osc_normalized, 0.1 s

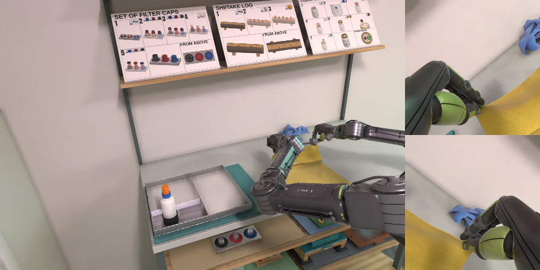R 685 -106 111, 48 4 -88, 87 7 48, 0, tips 15 42 125, 24 50 126, 6 50 127, -10 43 56, -22 42 51. L 681 105 111, 48 -8 -88, -87 14 -48, 0, tips 14 -43 125, 24 -50 125, 6 -48 125, -10 -43 56, -22 -42 51. Base. Camera -258 694 699, 88 -23 -41, -28 -95 -9

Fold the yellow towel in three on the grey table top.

[0.040, -0.005, -0.022, -0.004, 0.004, 0.001, 1.00, 0.000, 0.000, 0.000, 0.000, 0.000, 0.000, 0.000, 0.000, 0.000, 0.000, 0.000, 0.000, 0.000, 0.000, 0.000, 0.034, 0.003, -0.030, 0.011, 0.016, 0.000, 1.00, 0.000, 0.000, 0.000, 0.000, 0.000, 0.000, 0.000, 0.000, 0.000, 0.000, 0.000, 0.000, 0.000, 0.000, 0.000, 0.000, 0.000, 0.000]
